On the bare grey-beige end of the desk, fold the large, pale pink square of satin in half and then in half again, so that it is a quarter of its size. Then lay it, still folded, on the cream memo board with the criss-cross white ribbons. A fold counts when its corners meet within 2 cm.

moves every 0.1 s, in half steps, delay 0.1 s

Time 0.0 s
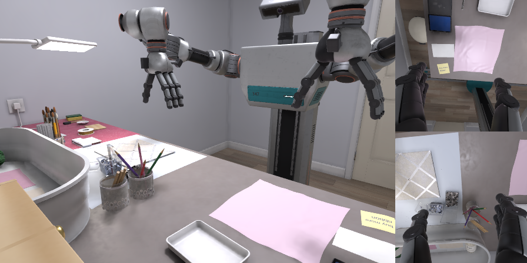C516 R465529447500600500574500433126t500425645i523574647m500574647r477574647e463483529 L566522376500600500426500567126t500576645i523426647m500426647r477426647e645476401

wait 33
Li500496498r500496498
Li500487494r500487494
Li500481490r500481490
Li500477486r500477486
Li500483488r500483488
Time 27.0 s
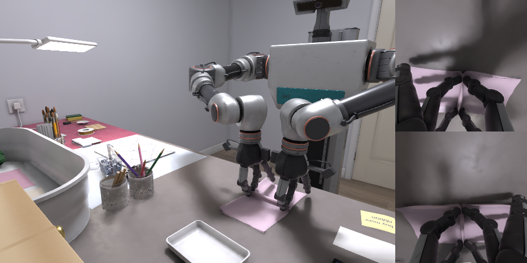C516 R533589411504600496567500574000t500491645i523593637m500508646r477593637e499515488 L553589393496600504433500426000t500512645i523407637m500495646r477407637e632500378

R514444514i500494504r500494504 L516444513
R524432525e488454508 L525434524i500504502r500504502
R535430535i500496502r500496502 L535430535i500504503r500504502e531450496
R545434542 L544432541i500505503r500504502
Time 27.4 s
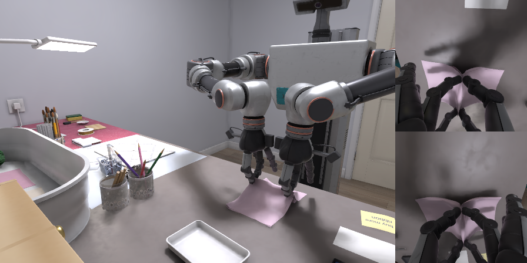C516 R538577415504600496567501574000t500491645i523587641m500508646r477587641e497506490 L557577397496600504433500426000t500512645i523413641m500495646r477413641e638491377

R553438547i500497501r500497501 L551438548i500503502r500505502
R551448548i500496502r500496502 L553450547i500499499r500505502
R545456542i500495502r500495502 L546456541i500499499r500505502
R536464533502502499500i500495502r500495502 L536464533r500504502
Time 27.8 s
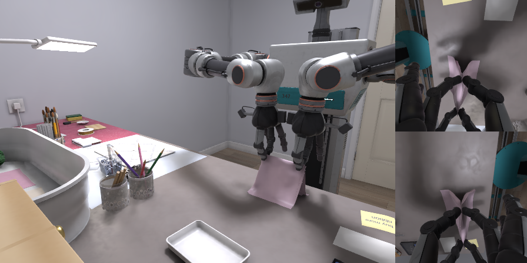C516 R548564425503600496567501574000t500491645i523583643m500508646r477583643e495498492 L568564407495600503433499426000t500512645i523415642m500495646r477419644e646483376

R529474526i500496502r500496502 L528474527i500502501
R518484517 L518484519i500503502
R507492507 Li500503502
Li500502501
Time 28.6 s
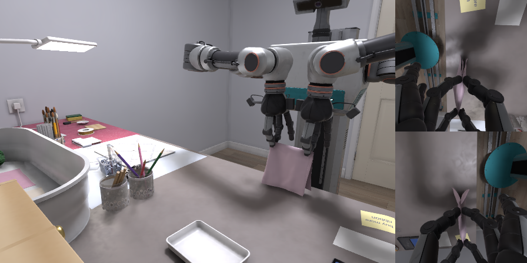C516 R554558430504600496568500574000t500491645i523578645m500508646r477578645e495496493 L573559412496600504433500426000t500512645i523418643m500495646r477423645e649481376

hold
hold
R492506491 L493504490
R480512477 L480510477i500501500
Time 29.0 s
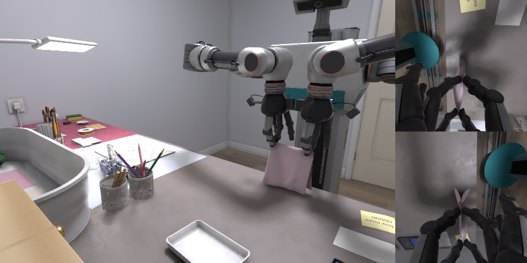C516 R554559429504600496568500574000t500491645i523578645m500508646r477578645e495496493 L573559412496600504433500426000t500512645i523421645m500495646r477423645e648481376

R467518462 L467518462e484508501
R455522450500498500500 L455522450
R449526445 L449526445
R447532442 L448532443
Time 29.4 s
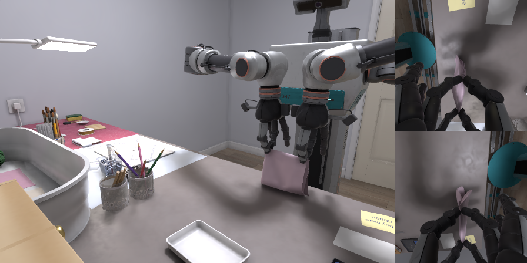C516 R546563420504600497567499574000t500491645i523578645m500508646r477578645e497500490 L565563403497600505433501426000t500512645i523422645m500495646r477423645e643485376

R450540442 L450540442
R452546445 L451546444
R454552449 L454552449
R456554452 L457554454
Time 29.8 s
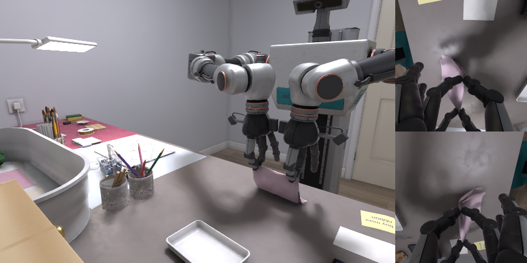C516 R535572408504600497567499574000t500491645i523578645m500508646r477578645e501506486 L554572391497600505433502426000t500512645i523422645m500495646r477423645e634493377

R464552459 L464550459
R471546467 L468544466
R477536472 L475536473
R482526481 L482528481
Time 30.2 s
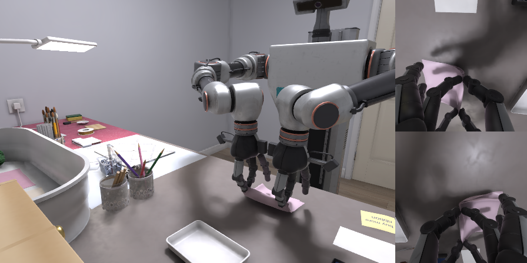C516 R527582400504600497567499574000t500491645i523578645m500508646r477578645e506513481 L547582382497600505433501426000t500512645i523422645m500495646r477423645e627501379

R491514489 L491516489
R495506496
hold
hold
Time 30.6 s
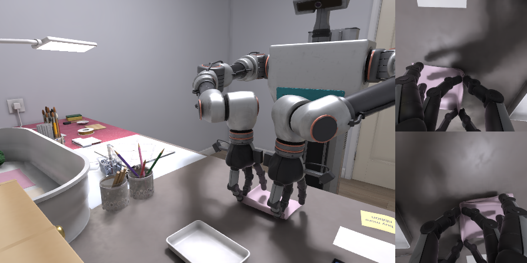C516 R525585398504600497567500574000t500491645i523578645m500508646r477578645e508514480 L545585380496600504433501426000t500512645i523422645m500495646r477423645e626502380

L499500498
Rt500525485i500502499m500465476r500502499 Lt500474486i500498499m500535475r500497499
Rt500510493i500512494m500483489r500512494 Lt500488493i500489494m500516489r500488494
Rt500492499i500518489m500506498r500518489 Lt500505499i500482490m500492499r500483490
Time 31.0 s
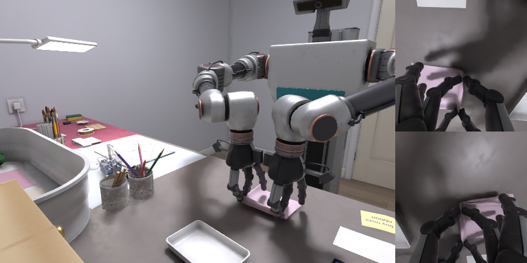C516 R525585398504600496567500574000t500491645i523579645m500508646r477579645e508514480 L545585380496600504433501426000t500512645i523421644m500495646r477421645e626502380

Rt500486500i500516490m500514500r500516490 Lt500512500i500483489m500483500r500484490
Rt500484501i500512491m500517501r500512491 Lt500514501i500487491m500482501r500487491
Rt500489501i500509492m500512502r500509492 Lt500510501i500491493m500487501r500490492
Rt500495501i500506495m500504501r500506495 Lt500504500m500496500
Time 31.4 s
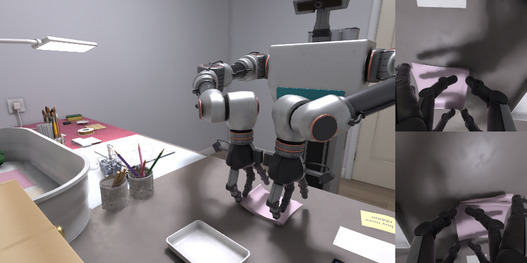C516 R525585398504600496567500574025t500479645i523598633m500521646r477598633e508514480 L545585380496600504433500426024t500522645i523401632m500480646r477401633e626502380

Rt500499500 Lt500501500
R501488502 L501488502r500499499
R505468504 L504468507500498500500
R510458508502500499500 L507458510
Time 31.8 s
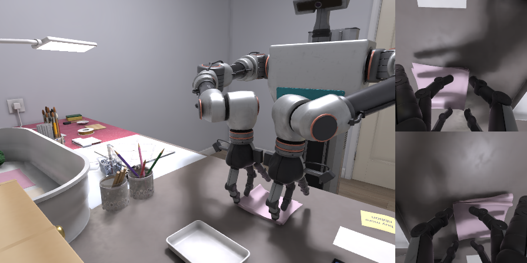C516 R525583398504600496567500574029t500476645i523603629m500522647r477603629e507512481 L545583380496600504433500426029t500524645i523398629m500478646r477398629e627500379

R512462511502498499500 L509462513502498499500
R510478508502498499500 L505476511
R504492502
L500500500
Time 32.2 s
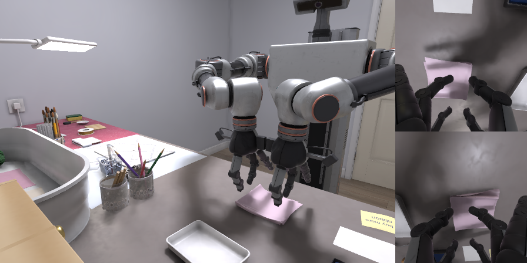C516 R528577400505600497566499575028t500476645i523603629m500522647r477603629e506509482 L546576383496600504434501425029t500524645i523398629m500478646r477397629e629497379

hold
hold
hold
hold
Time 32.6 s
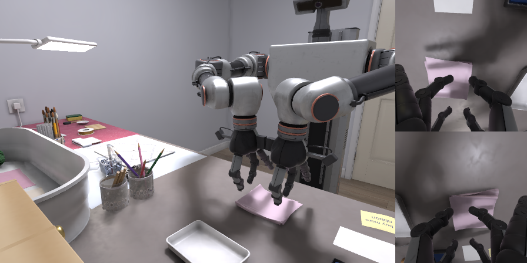C516 R528577400505600497566499575028t500476645i523603629m500522647r477603629e506509481 L546577383496600505434501425029t500524645i523398629m500478646r477397629e629497379

hold
hold
hold
hold
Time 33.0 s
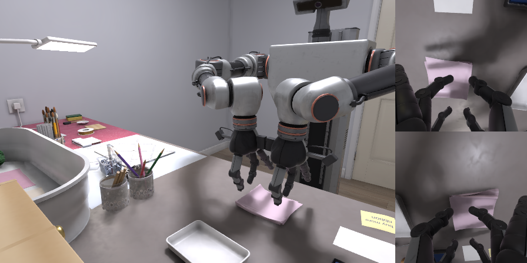C516 R528577400505600497566499575028t500476645i523603629m500522647r477603629e506509481 L546577383497600505434501425029t500524645i523398629m500478646r477397629e629497379

hold
hold
hold
hold
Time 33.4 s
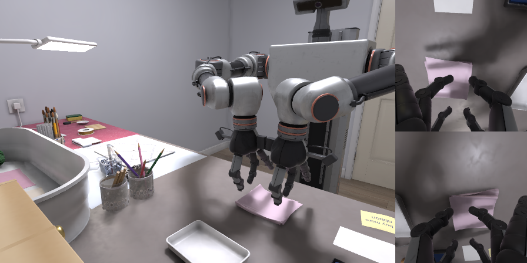C516 R528577400505600497566499575028t500476645i523603629m500522647r477603629e506509481 L546577383497600505434501425029t500524645i523398629m500478646r477397629e629497379

hold
hold
hold
hold
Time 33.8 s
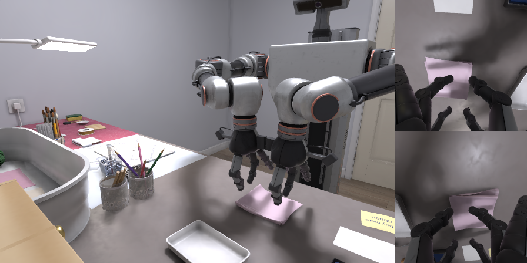C516 R528577400505600497566499575028t500476645i523603629m500522647r477603629e506509481 L546577383497600505434501425029t500524645i523398629m500478646r477397629e629497379

hold
hold
hold
hold
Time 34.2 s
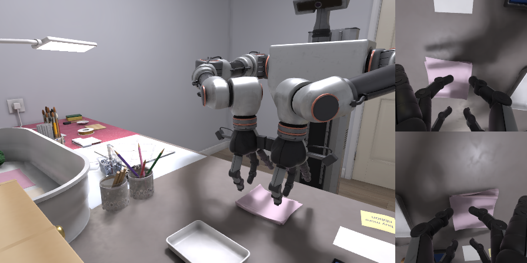C516 R528577400505600497566499575028t500476645i523603629m500522647r477603629e506509481 L546577383497600505434501425029t500524645i523398629m500478646r477397629e629497379

hold
hold
hold
hold
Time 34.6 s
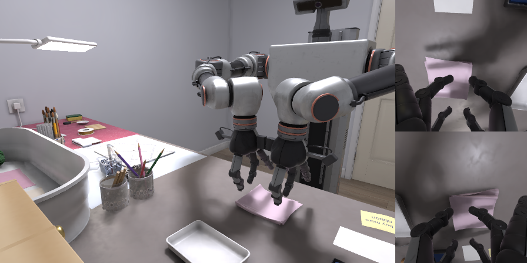C516 R528577400505600497566499575028t500476645i523603629m500522647r477603629e506509481 L546577383497600505434501425029t500524645i523398629m500478646r477397629e629497379

hold
hold
hold
hold
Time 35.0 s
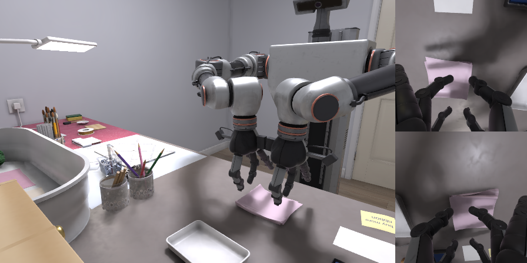C516 R528577400505600497566499575028t500476645i523603629m500522647r477603629e506509481 L546577383497600505434501425029t500524645i523398629m500478646r477397629e629497379

hold
hold
hold
hold
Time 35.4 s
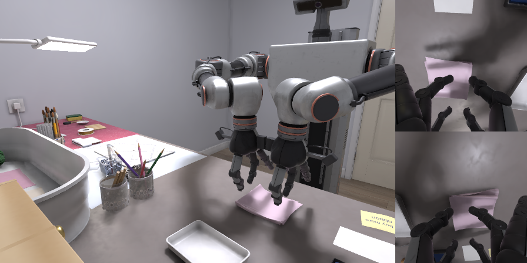C516 R528577400505600497566499575028t500476645i523603629m500522647r477603629e506509481 L546577383497600505434501425029t500524645i523398629m500478646r477397629e629497379

hold
hold
hold
hold
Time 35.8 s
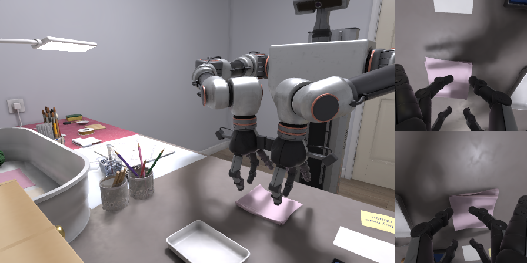C516 R528577400505600497566499575028t500476645i523603629m500522647r477603629e506509481 L546577383497600505434501425029t500524645i523398629m500478646r477397629e629497379

hold
hold
hold
hold
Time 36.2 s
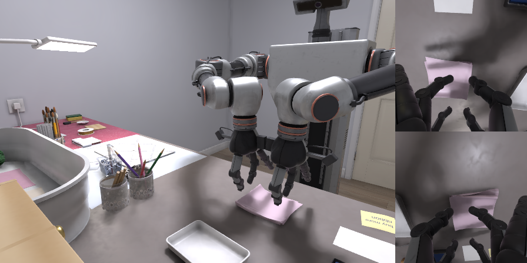C516 R528577400505600497566499575028t500476645i523603629m500522647r477603629e506509481 L546577383497600505434501425029t500524645i523398629m500478646r477397629e629497379

hold
R502512503499500498500 L501512504e498498501
R504526507498500497500 L503526508503500501500
R503538508498502497500 L502538511504502502500
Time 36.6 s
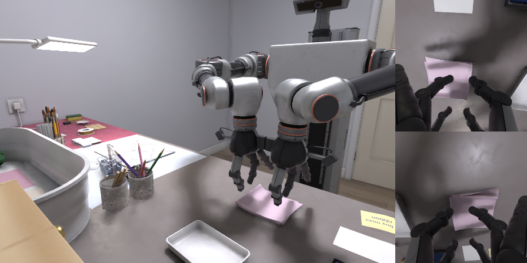C516 R528578400506600497566499575028t500476645i523603629m500522647r477603629e505511482 L547578383496600505434501425029t500524645i523398629m500478646r477397629e628498379

R502544506498502497500 L503544508
R502540503 L501540504501500502500
R501532502 L499532503
R501522502 L501522502
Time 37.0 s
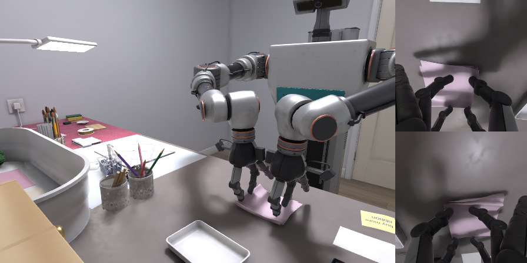C516 R528587401507600496567498574028t500476645i523603629m500522647r477603629e505516483 L547587385495600507434502425029t500524645i523398629m500478646r477397629e628503379

R501514502 L502514499
R500508500
L500506500t500501500m500500501
hold
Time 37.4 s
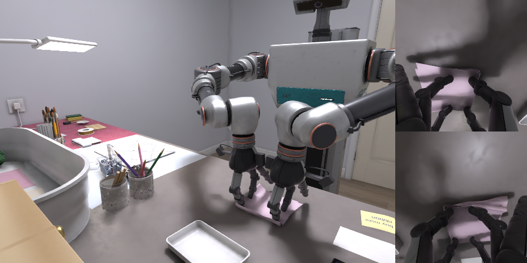C516 R529589401507600495567499574028t500476645i523603629m500522646r477603629e505517483 L547589385495600506434501425028t500524645i523398629m500478646r477397629e628504379

Lm500499501
hold
Lt500502501
hold
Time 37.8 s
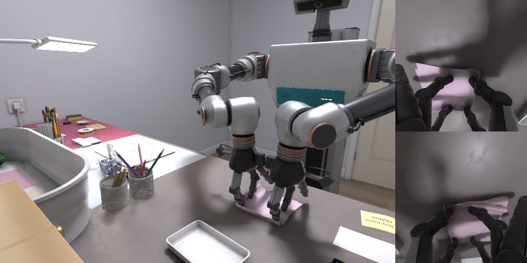C516 R529589401507600495567499574028t500477645i523603629m500522646r477603629e505517483 L547589385495600507434502425028t500524644i523398629m500478647r477397629e628504379

Rt500500501
hold
hold
hold
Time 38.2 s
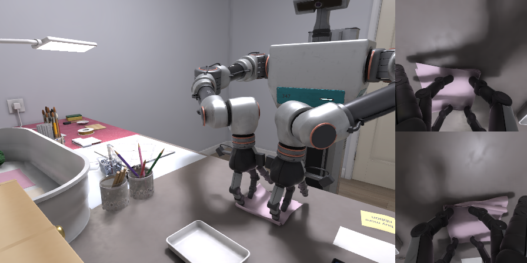C516 R529589401507600495567499574027t500477645i523603629m500522646r477603629e505517483 L547589385495600506434501425028t500524645i523398629m500478647r477397629e628504379

Rt500499500 Lt500502501m500498500
hold
hold
hold
